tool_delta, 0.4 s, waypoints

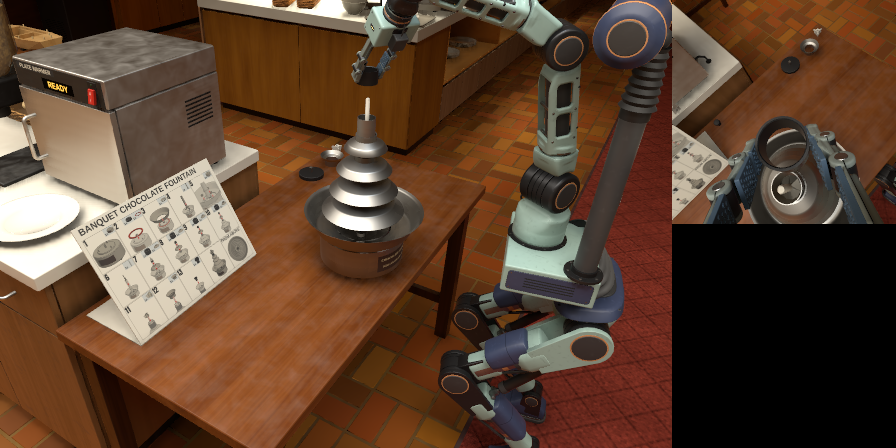R 84 403 1289, -26 82 52, 90 0 44, 49. Base. Camera 923, 1 54 84, 100 -1 0

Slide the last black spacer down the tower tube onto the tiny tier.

R464484489500500500489
